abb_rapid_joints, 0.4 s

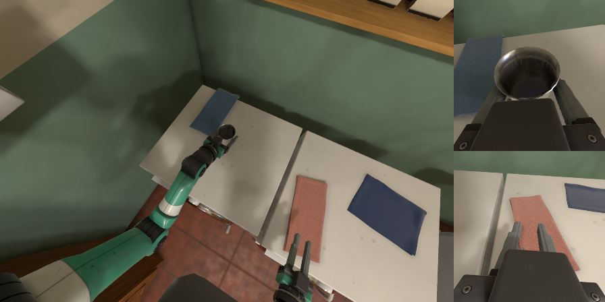R joints 6 -41 142 1 -35 -1, 283 -229 116, 91 -9 -41, -10 -99 0, 26. L joints -4 8 101 -1 -49 1, 520 169 83, 87 -4 -50, -5 -100 0, 62. Torso joints 308. Base. Camera 249 27 669, 32 18 -93, 48 -88 0
T_ROB_R: MoveAbsJ [6.3,-41.3,142.1,0.7,-34.8,-1.0], vmax, fine, tool0;
T_ROB_R: g_MoveTo 26.3;
T_ROB_L: MoveAbsJ [-3.7,8.3,100.8,-1.0,-49.0,0.8], vmax, fine, tool0;
T_ROB_L: g_MoveTo 62.5;
Set_torso [307.8];
Set_base [0.0,0.0,0.0];

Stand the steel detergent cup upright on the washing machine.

T_ROB_R: MoveAbsJ [6.3,-41.3,142.1,0.7,-34.8,-0.9], vmax, fine, tool0;
T_ROB_L: MoveAbsJ [-9.0,25.8,73.9,-1.0,-39.5,0.8], vmax, fine, tool0;
T_ROB_L: g_MoveTo 57.7;
Set_base [0.0,0.1,0.0];
